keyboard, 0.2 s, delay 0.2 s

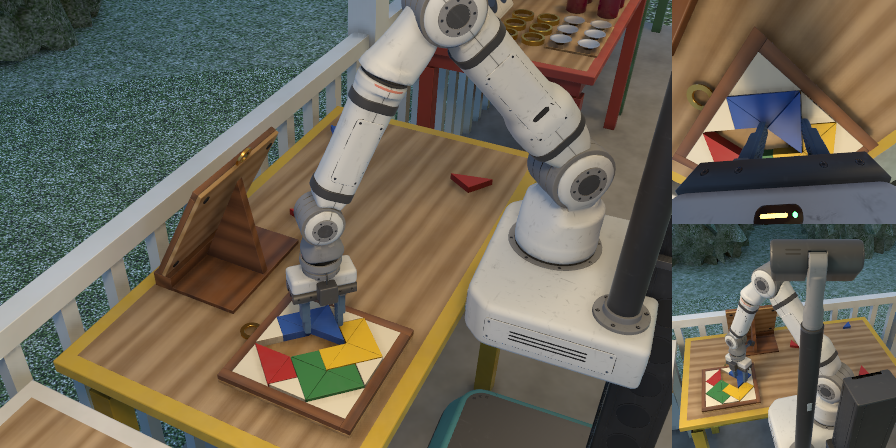R -31 922 951, 1 100 -1, 95 0 30, 48. Base. Camera 960, 0 60 80, 100 1 0

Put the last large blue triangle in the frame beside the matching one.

> d1 r1 x4
